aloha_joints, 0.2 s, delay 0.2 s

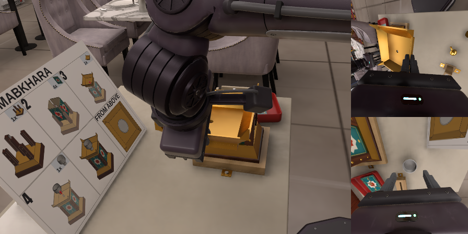R joints 115 -8 -134 55 -64 47 -118, 604 -11 887, 0 -1 -100, 100 4 -1, 73. L joints -4 113 7 100 -72 60 116, 417 357 997, 2 -62 -79, -2 79 -62, 2. Torso joints 606. Camera 297 763 1296, 31 -79 -53, -94 -32 -8
[-0.061, 1.977, 0.122, 1.739, -1.254, 1.039, 2.019, 0.02, 2.015, -0.137, -2.342, 0.958, -1.110, 0.824, -2.065, 0.67, 0.606]

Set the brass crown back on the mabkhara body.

[-0.057, 1.978, 0.122, 1.736, -1.258, 1.048, 2.016, 0.00, 1.923, -0.119, -2.286, 0.935, -1.137, 0.715, -2.093, 0.71, 0.604]
